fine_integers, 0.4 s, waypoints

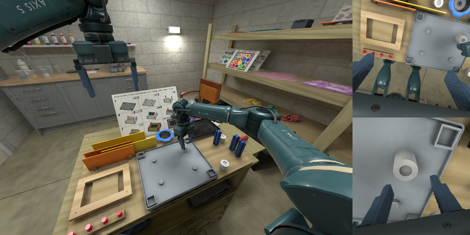R 499 -260 87, -17 -12 -98, 46 -89 3, 58. L 494 1 416, 0 0 -100, 0 -100 0, 110. Base. Head -23 33. Camera 112 -34 535, 77 -33 -54, -39 -92 0
49891,-25982,8714,29686,7104,-2969,5755,49398,61,41561,31410,0,-6,11000,0,0,0,-4004,5733

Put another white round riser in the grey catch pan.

42757,-31588,9449,30796,2159,-1606,5676,49373,52,41486,31415,2,1,11000,-13,-13,-1,-4004,5733
